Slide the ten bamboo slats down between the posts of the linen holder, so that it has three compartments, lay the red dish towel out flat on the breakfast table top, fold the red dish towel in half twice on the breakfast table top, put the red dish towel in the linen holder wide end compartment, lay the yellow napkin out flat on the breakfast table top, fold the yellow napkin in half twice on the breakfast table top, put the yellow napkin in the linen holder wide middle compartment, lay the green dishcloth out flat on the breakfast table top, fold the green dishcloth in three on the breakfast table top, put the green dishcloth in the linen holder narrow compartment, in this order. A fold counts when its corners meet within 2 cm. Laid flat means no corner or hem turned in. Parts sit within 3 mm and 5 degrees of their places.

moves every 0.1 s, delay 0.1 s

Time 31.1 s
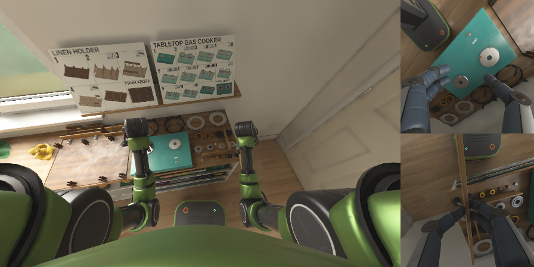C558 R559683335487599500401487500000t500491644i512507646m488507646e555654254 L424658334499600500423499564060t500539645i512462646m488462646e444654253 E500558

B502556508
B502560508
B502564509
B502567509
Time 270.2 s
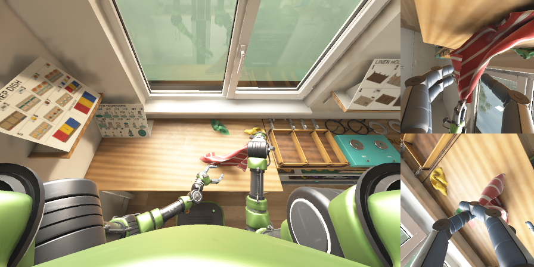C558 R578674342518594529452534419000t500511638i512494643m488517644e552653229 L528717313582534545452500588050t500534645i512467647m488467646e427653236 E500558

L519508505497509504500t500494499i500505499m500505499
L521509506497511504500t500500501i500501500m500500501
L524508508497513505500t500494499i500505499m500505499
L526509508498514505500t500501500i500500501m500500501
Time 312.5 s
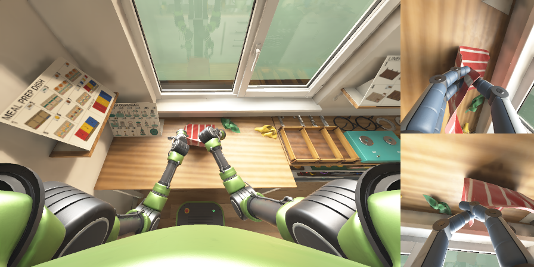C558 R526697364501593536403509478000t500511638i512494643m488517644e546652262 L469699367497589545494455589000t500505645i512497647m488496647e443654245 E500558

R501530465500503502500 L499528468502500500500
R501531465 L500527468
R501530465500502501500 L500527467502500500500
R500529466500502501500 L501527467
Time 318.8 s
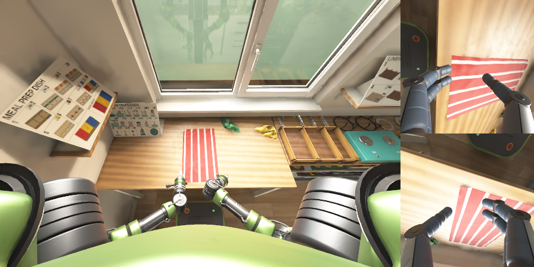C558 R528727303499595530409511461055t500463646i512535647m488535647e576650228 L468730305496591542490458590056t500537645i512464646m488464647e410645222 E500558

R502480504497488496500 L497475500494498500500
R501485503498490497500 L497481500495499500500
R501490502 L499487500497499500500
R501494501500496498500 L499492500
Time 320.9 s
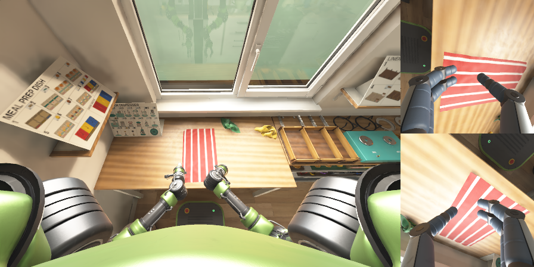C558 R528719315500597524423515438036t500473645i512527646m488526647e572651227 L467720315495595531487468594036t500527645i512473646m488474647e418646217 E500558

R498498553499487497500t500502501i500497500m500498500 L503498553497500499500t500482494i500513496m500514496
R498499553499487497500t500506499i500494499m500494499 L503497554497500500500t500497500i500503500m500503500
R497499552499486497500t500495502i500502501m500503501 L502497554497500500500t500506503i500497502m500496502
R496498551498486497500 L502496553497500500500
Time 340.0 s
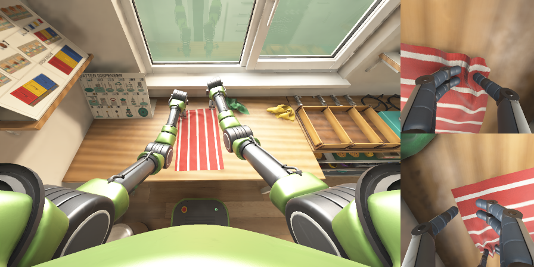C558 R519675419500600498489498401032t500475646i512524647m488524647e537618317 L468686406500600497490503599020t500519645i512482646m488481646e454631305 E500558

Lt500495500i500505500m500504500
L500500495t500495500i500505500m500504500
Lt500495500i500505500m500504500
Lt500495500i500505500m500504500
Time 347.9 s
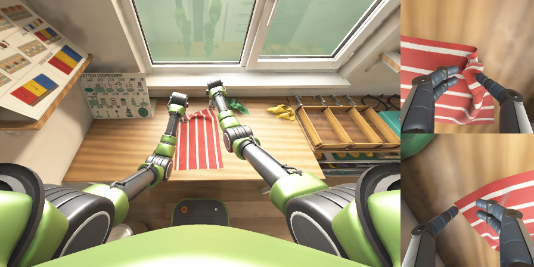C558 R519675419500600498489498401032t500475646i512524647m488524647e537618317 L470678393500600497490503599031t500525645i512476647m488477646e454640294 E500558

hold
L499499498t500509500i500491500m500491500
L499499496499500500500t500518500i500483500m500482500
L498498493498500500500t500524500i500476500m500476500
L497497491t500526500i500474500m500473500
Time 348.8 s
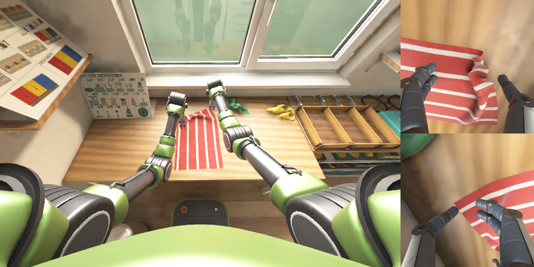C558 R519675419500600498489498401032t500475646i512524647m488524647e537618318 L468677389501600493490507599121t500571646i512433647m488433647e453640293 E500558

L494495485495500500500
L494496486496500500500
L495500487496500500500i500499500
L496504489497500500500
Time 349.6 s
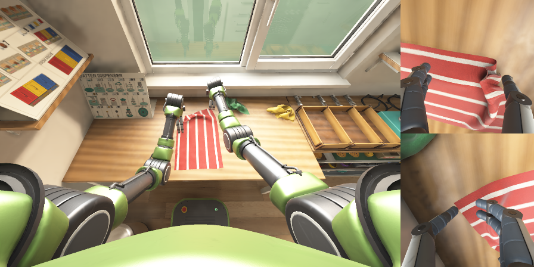C558 R520675419500600498489498401032t500475646i512524647m488524647e537618318 L466678383501599486490514598126t500575646i512426647m488426646e452642290 E500558

hold
hold
hold
hold
L500503499
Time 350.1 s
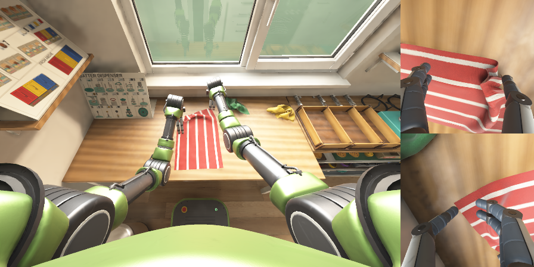C558 R519675419500600498489498401032t500475646i512524647m488524647e537618318 L466679382501599486490514598126t500575646i512426647m488426646e452642290 E500558

L500506499
L501508499
L503507499
L504507498
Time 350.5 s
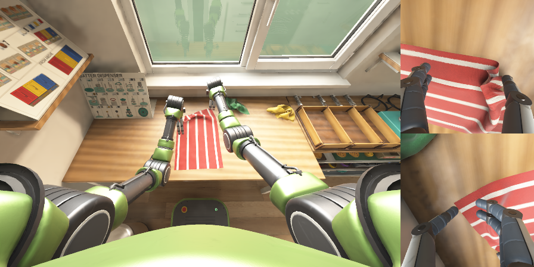C558 R520675419500600498489498401032t500475646i512524647m488524647e537618318 L466681382501599486490514598126t500575646i512426647m488426646e452642290 E500558

L504506498
L504505498
L503504499
hold
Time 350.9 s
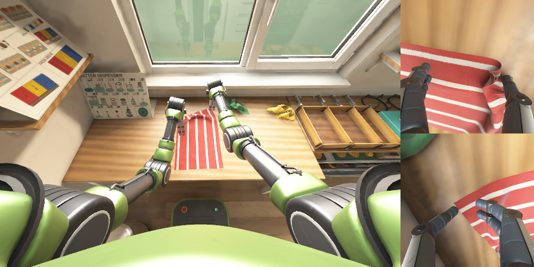C558 R519675419500600498489498401032t500475646i512524647m488524647e537618318 L467683382501599486490514598126t500575646i512426647m488426646e452643289 E500558

L501501499
hold
hold
L499500502
L498500505t500500499
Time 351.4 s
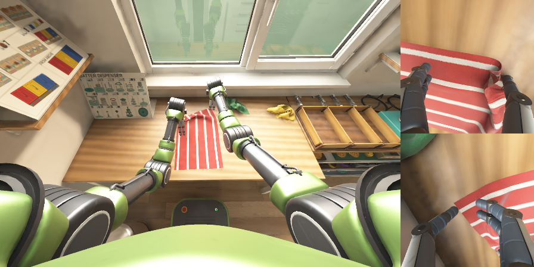C558 R519675419500600498489498401032t500475646i512524647m488524647e537618318 L467684382501599487490513599126t500575646i512426647m488426646e452643289 E500558

L497500509
L495500512
L495500514
L495500515
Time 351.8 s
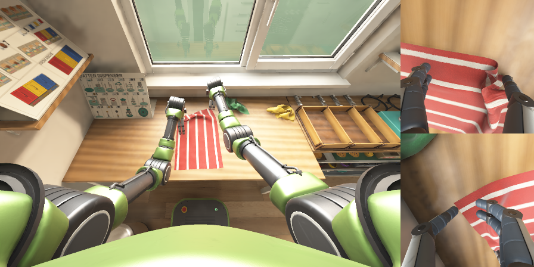C558 R519675419500600498489498401032t500475646i512524647m488524647e537618318 L466684385501599486490514599126t500575645i512426647m488426646e452642291 E500558

L496501515
L496501514t500500501
L496501512
L496501510
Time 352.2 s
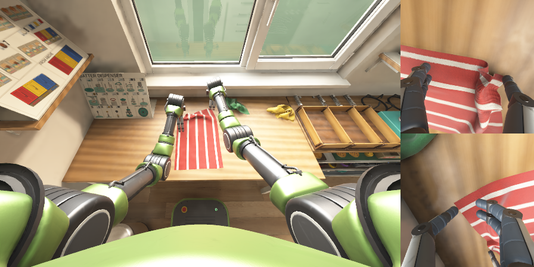C558 R519675419500600498489498401032t500475646i512524647m488524647e537618318 L465684390501599486490514599126t500575645i512426647m488426646e452639295 E500558

L497501506
L498501503
hold
hold
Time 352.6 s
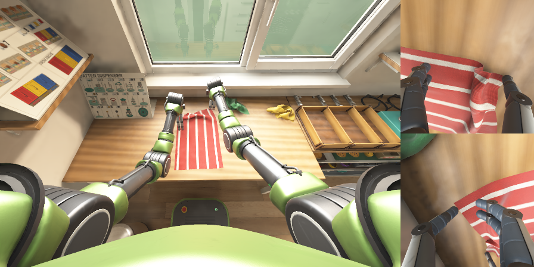C558 R519675419500600498489498401032t500475646i512524647m488524647e537618318 L464684393501599487490513599126t500575646i512426647m488426646e452638298 E500558

hold
L499501501
L498501505
L496501510
L494500514
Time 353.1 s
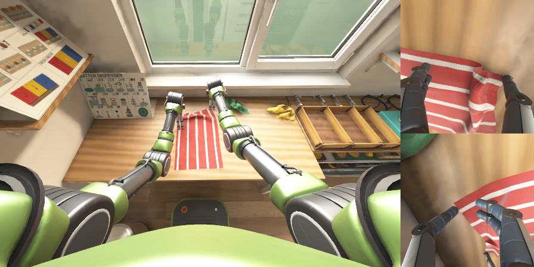C558 R519675419500600498489498401032t500475646i512524647m488524647e537618318 L464684394501599487490513599126t500575646i512426647m488426646e452637298 E500558

R500499499 L493501517
L493502518
L493501518
L493500517
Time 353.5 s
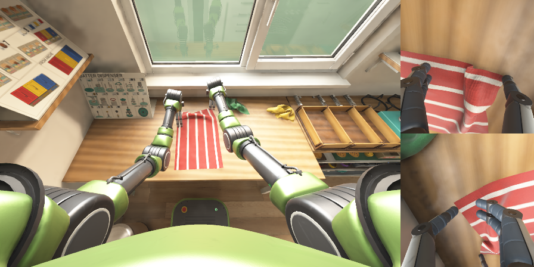C558 R519675419500600498489498401032t500475646i512524647m488524647e537618318 L462684399501599487490513599126t500575646i512426647m488426646e451634303 E500558

L493500517
L494501516
L495501514
L496501511
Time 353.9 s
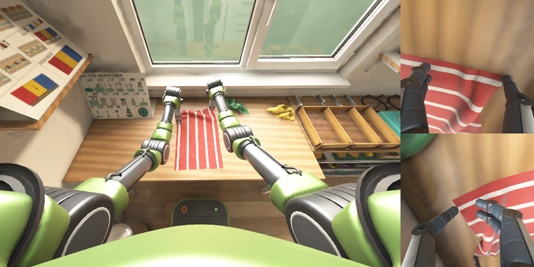C558 R519675419500600498489498401032t500475646i512524647m488524647e537618318 L460684405501599487490513599126t500575646i512426647m488426646e451629308 E500558

Lt500500499
hold
hold
hold
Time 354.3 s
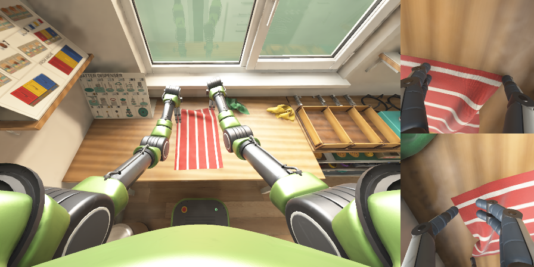C558 R519675419500600498489498401032t500475646i512524647m488524647e537618318 L459684407501599487490513599126t500575645i512426647m488426646e451627311 E500558

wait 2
R499502498
R498505498 Lt500501501
R497510499501500500500
R496513500 Lt500500501
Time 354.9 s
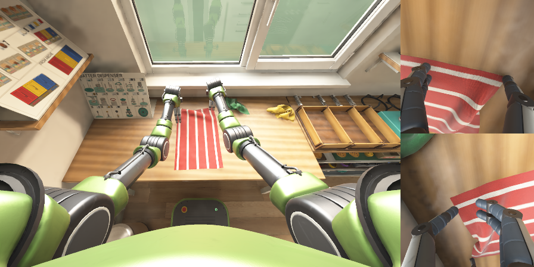C558 R519676418500600498489498401032t500475646i512524647m488524647e537618317 L459684407501599487490513599126t500576645i512426647m488426646e451626311 E500558

R495515500
R494516500501500500500
R495517499 Lt500499500
R495517499502500500500
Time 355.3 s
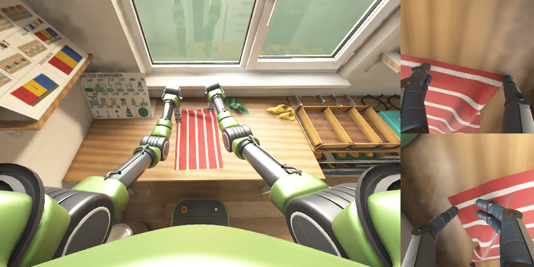C558 R517681419500600499489499401032t500475646i512524647m488524647e536617318 L459684407501599487490513599126t500576646i512426647m488426646e451626311 E500558

R496515499
R497511499
R500507500501501500500
R503503501501503500500 Lt500499500
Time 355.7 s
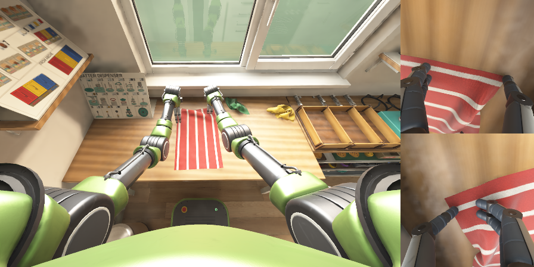C558 R516685419500600500489500401032t500475646i512524647m488524647e535617318 L459684407501599487490513599126t500576645i512426647m488426646e451627311 E500558

R507501502500504500500
R510500502500506500500
R512500502500507500500 Lt500498501
R513500502500507500500
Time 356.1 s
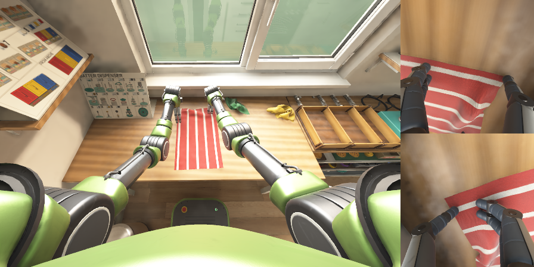C558 R518686420500600500485500401031t500475645i512524647m488524647e536615319 L459684407501599487490513599126t500576645i512426647m488426646e451626311 E500558

R511500501500506500500
R509500501500505500500t500499500 Lt500498501
R506500500
hold
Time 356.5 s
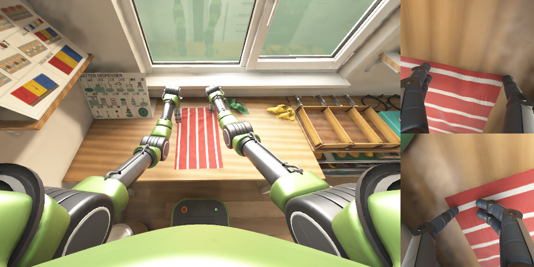C558 R521686421500600500478500402032t500475645i512524647m488524647e536614320 L459684407501599487490513599126t500576645i512426647m488426646e451626311 E500558

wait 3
Lt500497501
R501498498m500499499 L500499498
R500493498 L500496498
R500486497 L500492498t500498501
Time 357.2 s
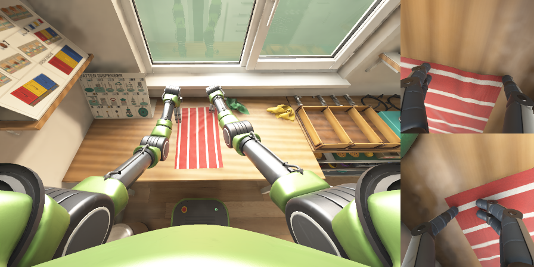C558 R522686421500600500477500403032t500475645i512524647m488524647e537614321 L459684407501599487490513599126t500575645i512426647m488426646e451626311 E500558

R498478497m500501500 L500487499
R497474495m500501501 L500483499t500501500
R498476495 L501484499
R499482496 L501488499t500502499
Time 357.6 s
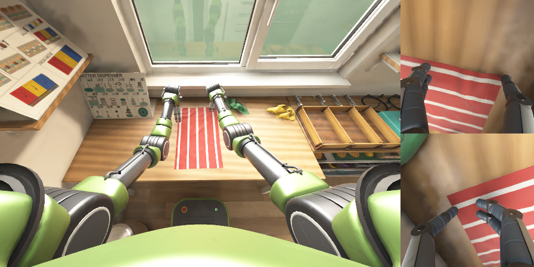C558 R521681420500600500477500403032t500475645i512524647m488524646e537616319 L459681407501599486490514599126t500573646i512426647m488426646e451626311 E500558

R499489497 L501492499
hold
R500498498
hold
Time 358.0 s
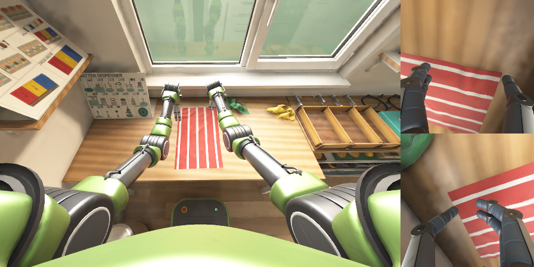C558 R521676420500600500477500403032t500475645i512524647m488524647e536617318 L459678407501599486490514599126t500575645i512426647m488426646e451626311 E500558

hold
hold
hold
R501499498
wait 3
L502499501t500492500i500508500m500509500
L503499503501500500500t500488500i500512500m500513500
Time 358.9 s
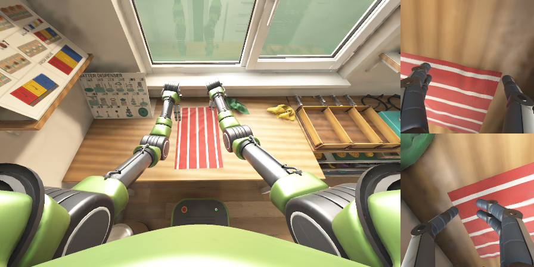C558 R521676420500600500477500403032t500475645i512524647m488524647e537617318 L459678407501599486490514598126t500575645i512426647m488426646e451626311 E500558

L505499507503500500500t500488500i500511500m500512500
L506498509504500500500t500489500i500511500m500512500
L507497511505500500500t500489500i500511500m500512500
L508497512505500500500t500489500i500511500m500512500
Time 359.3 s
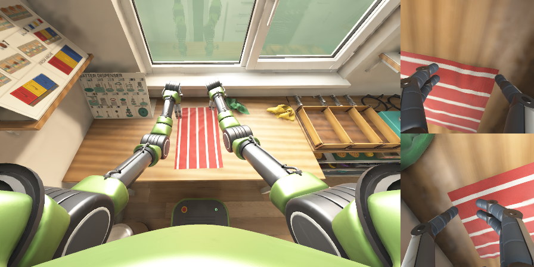C558 R521676420500600500477500403032t500475645i512524647m488524647e537617317 L461678410501599489490511599100t500559646i512442647m488443647e451625312 E500558

L508497512505500500500t500489500i500511500m500512500
L508497512504500501500t500489500i500511500m500512500
L507497512504500501500t500489500i500511500m500512500
L507497511504500501500t500489500i500511500m500512500
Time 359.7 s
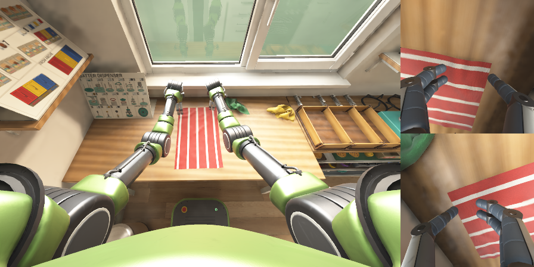C558 R521676420500600500477500403032t500475645i512524647m488524647e537617317 L463677414501600493490507599072t500546646i512455647m488458647e453623314 E500558

L506497510504500500500t500488500i500512500m500512500
L505498507504500500500t500488500i500512500m500512500
Lt500488500i500512500m500505500
Lt500494500i500506500m500505500
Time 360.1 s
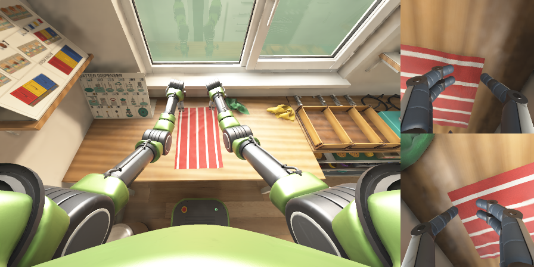C558 R521676420500600500477500403032t500475645i512524647m488524647e537617317 L465677417501600497490503599044t500531646i512469647m488472647e454621315 E500558

Lt500499500i500501500m500501500
Lt500494498i500505499m500507499
L500499499t500498500i500503500m500502500
Lt500495499i500504499m500503499
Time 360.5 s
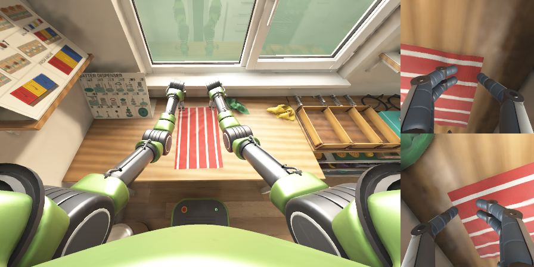C558 R521676420500600500477500403032t500475645i512524647m488524647e537617317 L465677418500600498490502599032t500525645i512475647m488476646e454621315 E500558

Lt500501500i500501500m500499500
Lt500501500i500499500
Li500499500
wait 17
R501502500 L500502499
R501506501500499500500 L500506499
R502511502499497500500 L500512500
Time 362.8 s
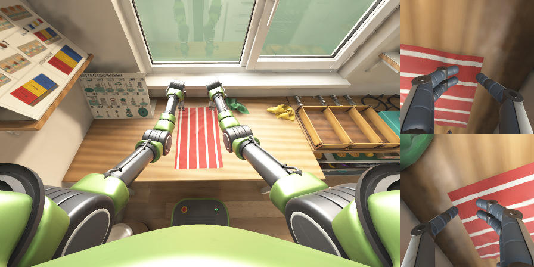C558 R521677420500600500477500403032t500475645i512524647m488524647e537617318 L465677418500600498490502599031t500525645i512476646m488476646e454621315 E500558

R502515503499496500500 L500516500
R502517502499495500500 L500518500
R501518502500495500500 L500519500
R501516501500495500500 L500516500
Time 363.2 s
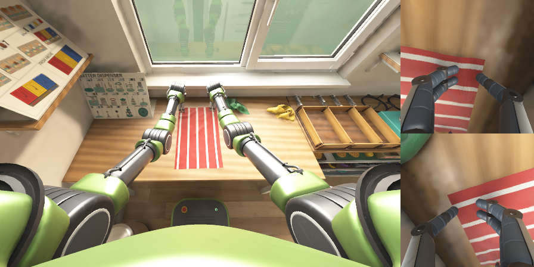C558 R521682421500600499482499402032t500475645i512524647m488524647e537614320 L465682418500600498490502599031t500525645i512476646m488476646e454621316 E500558

R501512501 L500513500
hold
hold
hold
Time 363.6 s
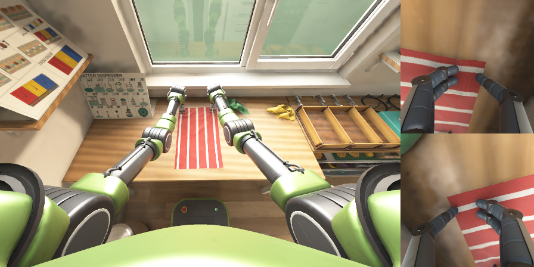C558 R522686422500600499485499401032t500475645i512524647m488524647e537612322 L465686419501600498490502599031t500524645i512476646m488476646e454619317 E500558

Lt500502501
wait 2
R500500496t500505500i500495500m500495500 L500502495t500497501i500505500m500504500
R500500493 L500502492
R499500490t500505500i500495500m500495500 L501502489t500496500m500504500
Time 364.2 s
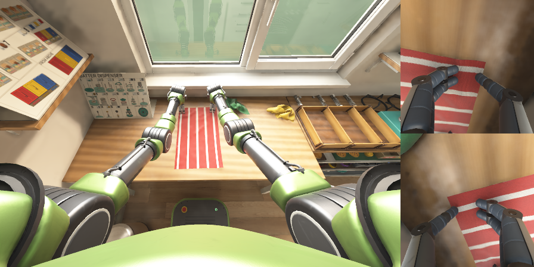C558 R522686422500600499485499401031t500476645i512523647m488523647e537611322 L465686419501600499490501599029t500523645i512477646m488477646e454619317 E500558

R499500488t500505500i500495500m500495500 L501502487t500495500i500505500m500504500
R499499487t500505500i500495500m500495500 L501502488t500495500m500504500
R499499488t500505500i500496500m500495500 L501501489t500495500i500504500m500504500
Rt500505500i500496500m500495500 L501501491t500495500i500505500m500504500
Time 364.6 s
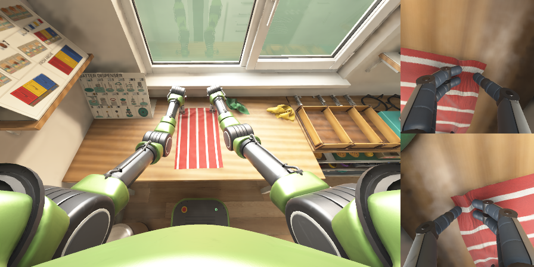C558 R521686419500600499485499401017t500482645i512516646m488516646e537617318 L465686417501600499490501599019t500518645i512482646m488482646e454623314 E500558

Rt500505500i500496500m500495500 Lt500495500m500504500
Rt500505500i500496500m500495500 Lt500495500i500505500m500504500
Rt500505500i500496500m500495500 Lt500495500i500505500m500504500
Rt500505500i500496500m500495500 Lt500495500i500505500m500504500
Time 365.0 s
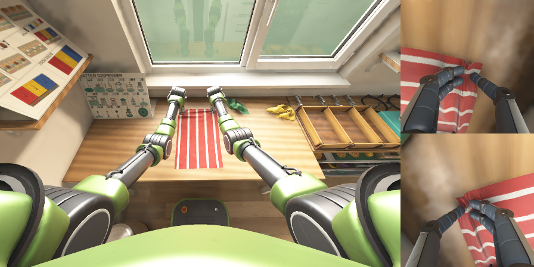C558 R521686417500600499485499401006t500488646i512512646m488511647e537619316 L465686415501600499490501599009t500513645i512487647m488486646e454625312 E500558

Rt500506500i500496500m500495500 Lt500495500i500506500m500504500
Rt500506500i500495500m500494500 Lt500494499i500506499m500504500
Rt500502499i500494500m500493499 Lt500499499i500503499m500504500
Ri500493499m500498499 Li500502499m500504500
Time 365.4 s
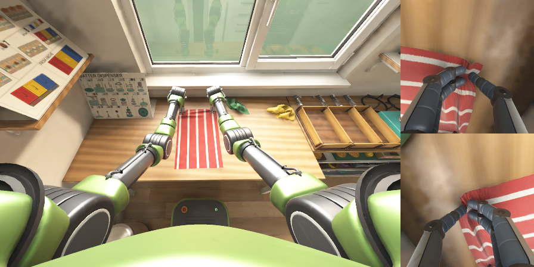C558 R521686418500600499485499401001t500491647i512509647m488508648e537619316 L466686415501600499490501599003t500510646i512489648m488491646e454625313 E500558

Ri500492499 Lm500505500
Rt500511496i500493497m500492497 Lm500505500
Rt500522489i500485492m500483492 Lm500505500
Rt500531481i500478486m500475487 Lt500494498i500506498m500504498
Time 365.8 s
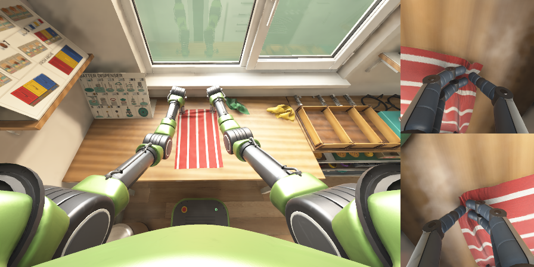C558 R521685418500600499485499401000t500490647i512506648m488508647e537619317 L466686415501600498490502599002t500511646i512489647m488496647e454625313 E500558

Rt500531480i500476486m500474486 Lt500482491i500515493m500512493
Lt500473484i500523488m500519488
R501500498500500500500t500529481 L499500497t500473483i500522489m500521488
R500497495m500475487 L499497495
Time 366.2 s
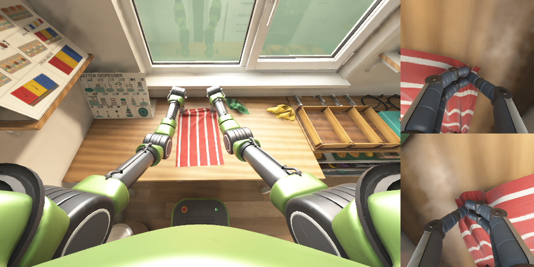C558 R521686417500600499485499401000t500493645i512505647m488506647e537619317 L466686415501600498490502599000t500508644i512495645m488497646e454624313 E500558

R500492492 L500492491
R500487488 L501487487i500517491
R500482486500500500500 L501482485
R499479484 L501479484t500477486m500516490
